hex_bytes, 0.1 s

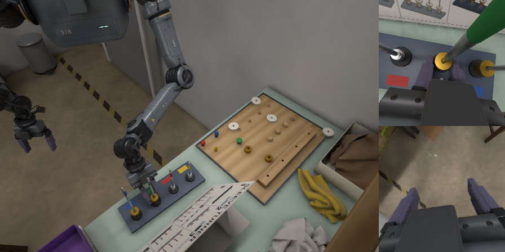R -627 801 554, 2 97 -25, -100 0 -7, 94. L -149 836 357, 38 78 -50, -80 0 -61, 32. Base. Camera 1632, -2 77 64, 100 2 0

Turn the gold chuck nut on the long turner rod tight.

80080080080080080000083A82C82A800800800AB27FE802804
